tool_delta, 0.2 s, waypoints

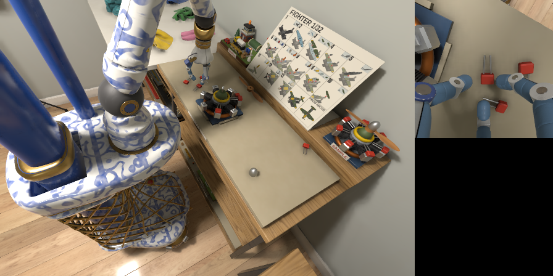R 23 536 730, 0 100 -1, -41 1 91, 35, tips 0 -25 147, 22 13 147, -22 12 147. Base. Camera 1451, 8 80 60, 99 -10 0

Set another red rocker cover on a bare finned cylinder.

R500507517499500498501t500499500i500500500m500500500 B500500500
